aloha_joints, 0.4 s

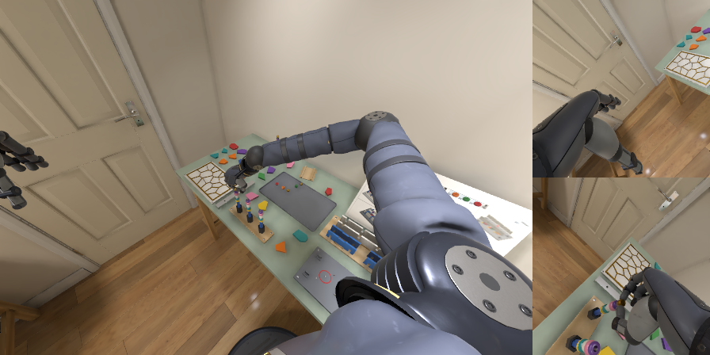R joints 94 47 -115 98 63 -38 44, 592 -185 147, -1 -1 -100, 91 41 -1, 3, tips 17 34 106, 18 58 108, 7 45 65, -10 42 58, -22 41 52. L joints 76 37 -35 106 55 -115 43, 549 216 439, 0 0 -100, -100 0 0, 96, tips 15 12 123, 21 -106 124, 4 -106 125, -13 -107 122, -28 -104 102. Torso joints 753. Base. Head -31 44. Camera 121 -43 669, 62 -37 -69, -51 -86 0
[1.333, 0.641, -0.617, 1.857, 0.958, -1.999, 0.742, 1.00, 0.015, 0.012, 0.123, 0.021, -0.106, 0.124, 0.004, -0.106, 0.125, -0.013, -0.107, 0.122, -0.028, -0.104, 0.102, 1.632, 0.815, -2.000, 1.718, 1.097, -0.656, 0.760, 0.03, 0.017, 0.034, 0.106, 0.018, 0.058, 0.108, 0.007, 0.045, 0.065, -0.010, 0.042, 0.058, -0.022, 0.041, 0.052, 0.753, 0.000, 0.000, 0.000, -0.538, 0.759]

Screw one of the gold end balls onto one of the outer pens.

[1.348, 0.636, -0.616, 1.846, 0.963, -2.007, 0.738, 1.00, 0.015, 0.012, 0.123, 0.021, -0.106, 0.124, 0.004, -0.106, 0.125, -0.013, -0.107, 0.122, -0.028, -0.104, 0.102, 1.564, 0.701, -1.888, 1.780, 0.818, -1.199, 1.596, 0.00, 0.018, 0.037, 0.104, 0.019, 0.054, 0.106, 0.007, 0.044, 0.065, -0.010, 0.042, 0.058, -0.021, 0.041, 0.052, 0.748, 0.000, 0.000, 0.000, -0.535, 0.760]
